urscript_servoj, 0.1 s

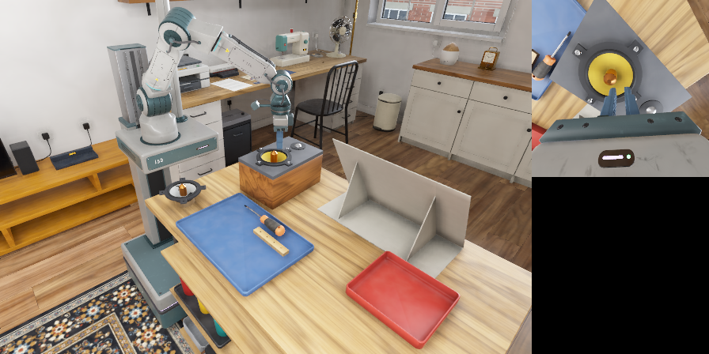R joints 3 38 45 97 -30 57 2, 521 275 186, 0 0 -100, -77 64 0, 14. Torso joints 554. Base. Camera 1314 -454 718, -65 54 -53, 64 77 0
servoj([0.0545, 0.6587, 0.7869, 1.6952, -0.5204, 1.0012, 0.0289])
rq_move(222)
set_torso([0.554])
set_base([0.000, 0.000, 0.0000])

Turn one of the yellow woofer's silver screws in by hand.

servoj([0.0777, 0.7064, 0.8755, 1.6724, -0.5992, 1.0442, -0.3401])
set_base([0.000, 0.000, 0.0002])
